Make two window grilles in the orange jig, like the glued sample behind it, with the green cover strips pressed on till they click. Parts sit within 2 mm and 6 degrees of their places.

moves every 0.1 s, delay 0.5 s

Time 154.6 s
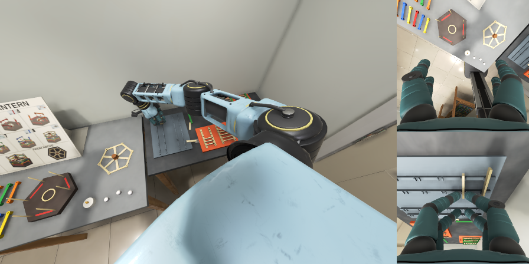C557 R449638363531595508473501596006t518489631i519511631m481511631r481489631e502569329 L370557268500600500569500573112t519566631i519434631m481434631r481566631e390534201 E453557

hold
hold
R502500499
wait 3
R502504499t500497500i500503500m500503500r500497500
R501509499
R501511499m500503500
R501510499
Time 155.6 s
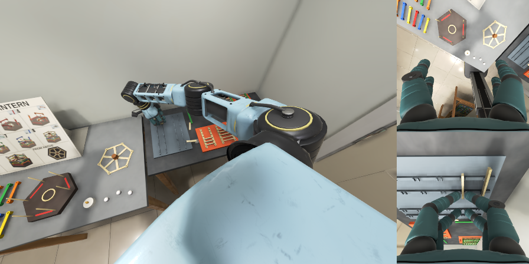C557 R450638363530595509473500596006t518489631i519511631m481511631r481489631e502569330 L370557268500600500569500573112t519566631i519434631m481434631r481566631e390534201 E453557

hold
hold
hold
hold
Rt500505500i500495500m500496500r500505500
R502500499
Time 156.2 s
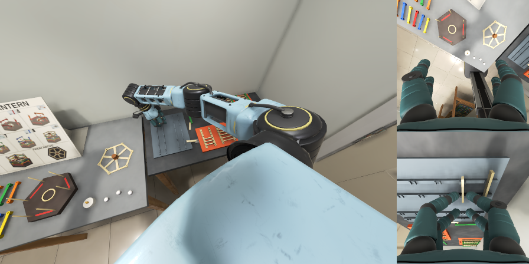C557 R450641363530595509473500596012t518486631i519514631m481514631r481486631e501570329 L370557268500600500569500573112t519566631i519434631m481434631r481566631e390534201 E453557

Rt500505500i500495500m500496500
Rt500505500i500495500m500495500r500505500
R501500499t500505500i500495500r500505500
Rt500500499i500499500m500495500
R501499499t500502498i500496498m500499499r500501499
R501498499t500506497i500491496m500494497r500506497
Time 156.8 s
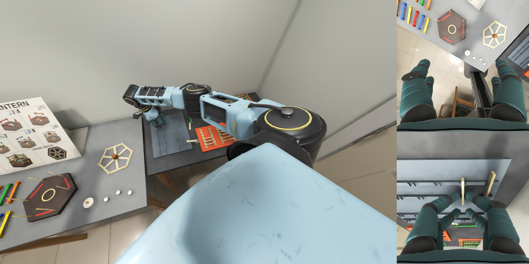C557 R450642363530595509473500596006t518489631i519511631m481512631r481489631e501570328 L370557268500600500569500573112t519566631i519434631m481434631r481566631e390534201 E453557

R502494499
R503488498i500492497
R507481497t500505499
R518478495499500500500
R532478492
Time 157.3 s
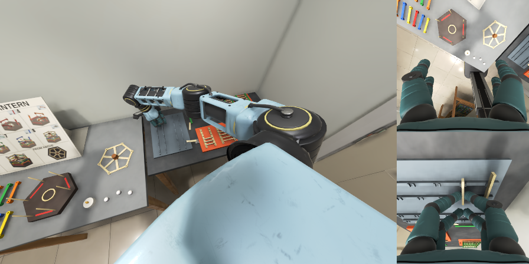C557 R449643363530595509473500596001t518491631i519509632m481507631r481493631e501570328 L370557268500600500569500573112t519566631i519434631m481434631r481566631e390534201 E453557

R549483488498500499500e557499526
R564488484497500499500e568499525
R574493481496500498500
R578496480496501498500
R579498479495501498500
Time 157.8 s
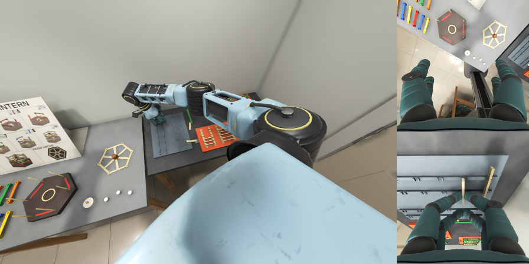C557 R451638362530595509472500596000t518493631i519509632m481507630r481494631e505569331 L370557268500600500569500573112t519566631i519434631m481434631r481566631e390534201 E453557

R579500479495501498500
R579500479495500498500
R578501479495500498500
R574503481
R568506483496501498500
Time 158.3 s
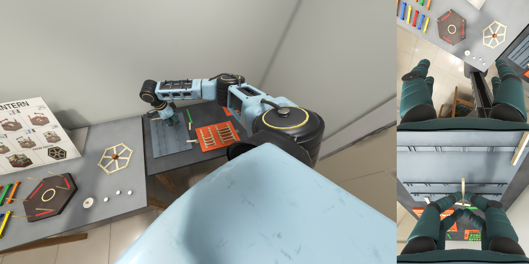C557 R473633357530595507472502596000t518493631i519509632m481507630r481494631e531569340 L370557268500600500569500573112t519566631i519434631m481434631r481566631e389534201 E453557

R554511486497501498500
R539516490
R522516494
R510512497499500499500
R504508499
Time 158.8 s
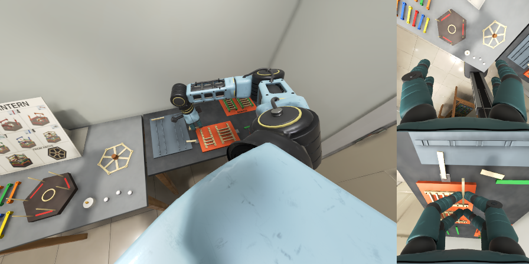C557 R503634349531595502472507596000t518493631i519509632m481507630r481494631e559563339 L370557269500600500569500573112t519566631i519434631m481434631r481566631e389534201 E453557

R501505499
hold
hold
hold
hold
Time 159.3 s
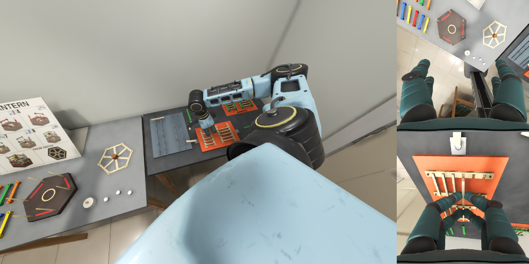C557 R517639346532595500473510596000t518493631i519509632m481507630r481494631e570559336 L370557269500600500569500573112t519566631i519434631m481434631r481566631e389534202 E453557

hold
hold
R499499499
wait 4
R501500499
R501502499
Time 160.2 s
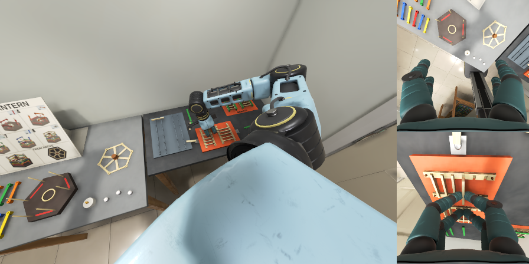C557 R518640345533595499473510596000t518493631i519509632m481507630r481494631e569559336 L370557269500600500569500573112t519566631i519434631m481434631r481566631e389534201 E453557

R501504499
R500506499
R500506499
R500505499
R500504498
hold
R501502498
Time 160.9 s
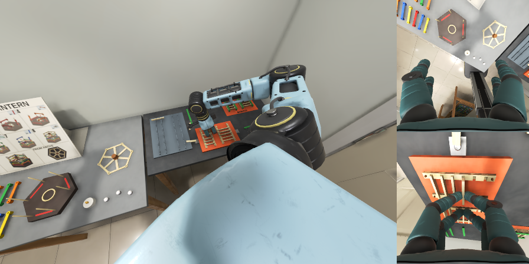C557 R517641345533595499473510596000t518493631i519509632m481507630r481494631e569559336 L370557269500600500569500573112t519566631i519434631m481434631r481566631e389534201 E453557

R501501499
hold
hold
R501500499500500499500
R502500500501500498500
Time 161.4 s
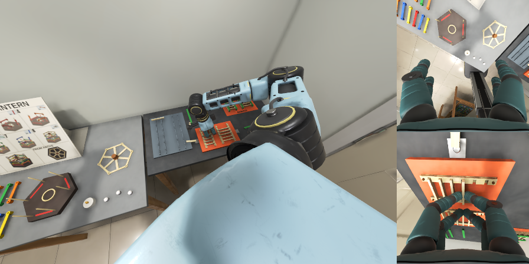C557 R517643345533595499473510596000t518493631i519509632m481507630r481494631e569560336 L370557269500600500569500573112t519566631i519434631m481434631r481566631e389534201 E453557

R502500500501500497500
hold
hold
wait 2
Rt500502499i500496498m500498499r500502499
Rt500501500i500501500m500499500r500499500
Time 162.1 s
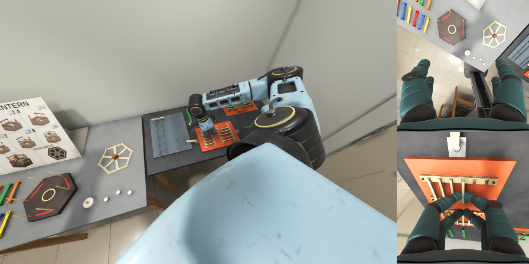C557 R518643346534594500473510596000t518493632i519509632m481507630r481494631e568561336 L370557269500600500569500573112t519566631i519434631m481434631r481566631e389534202 E453557

Rt500498500i500502500m500502500r500498500
R500500499t500496500i500504500m500503500r500497500
Rm500502500
Rr500498500
Ri500503501
Ri500504501
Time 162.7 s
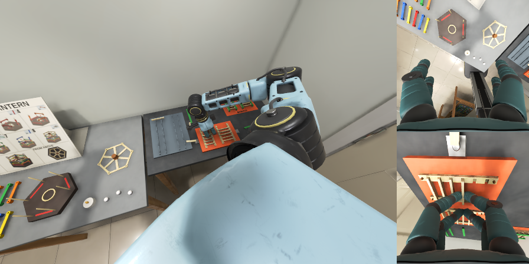C557 R518643346535594500473510596000t518492632i519509631m481507631r481493631e568561336 L370557269500600500569500573112t519566631i519434631m481434631r481566631e389534202 E453557

R500494499
R499484499500499500500i500504501
R493475501500491500500i500502501
R484471503500478501500i500499500m500501500
R474474506501465501500i500498499r500499500e487500506
R466481508501457501500t500500499i500497499e482502508
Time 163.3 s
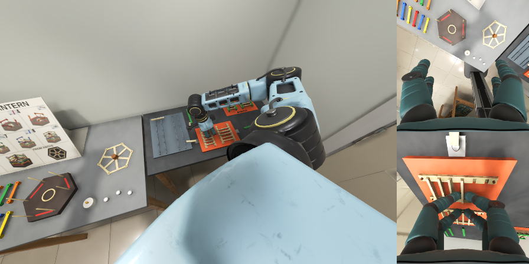C557 R517643346535594500473510596005t518489631i519511631m481509631r481490631e568561336 L370557269500600500569500573112t519566631i519434631m481434631r481566631e389534201 E453557

R462488510501454501500m500501500
R459493511501453501500t500501500
R459496511501453501500
R459497511501452502500
R459498511501452502500
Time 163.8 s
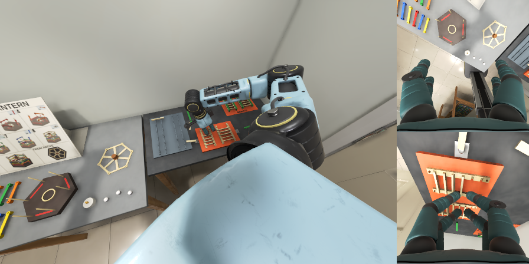C557 R513635347533594506457510590009t518488632i519513632m481510631r481490631e567560337 L370557269500600500569500573112t519566631i519434631m481434631r481566631e389534201 E453557

R459499511501452502500
R459500511501453502500
R459500512500453502500
R459499512500452502500
R459499512499452503500
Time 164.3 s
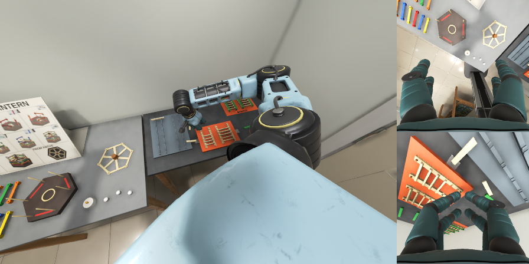C557 R498632352522594525412508547006t518489631i519511631m481511631r481489631e560562339 L370557269500600500569500573112t519566631i519434631m481434631r481566631e389534201 E453557

R459499511499452503500
R459499512499453503500e486497504
R458499513499453502500
R458499514499453502500
R457498514499452502500
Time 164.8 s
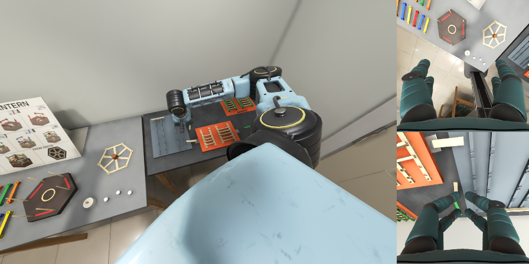C557 R481632357502595532401507485006t518489631i519511631m481511631r481489631e555563341 L370557269500600500569500573112t519566631i519434631m481434631r481566631e389534201 E453557

R458498514498452502500
R459498514498452502500
R459500514498453501500
R458502514498453501500
R458506514499453501500
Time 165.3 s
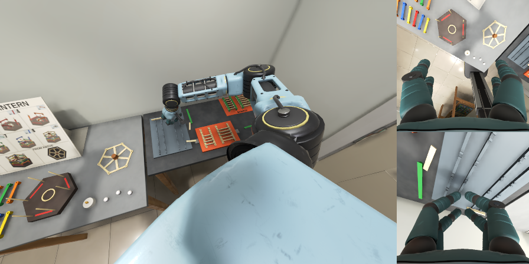C557 R464632361481595524430504429006t518489631i519511631m481511631r481489631e549562342 L370557269500600500569500573112t519566631i519434631m481434631r481566631e389534201 E453557

R463511511499459501500
R472517508499470501500
R483517504500482501500
R493513501500492501500
hold
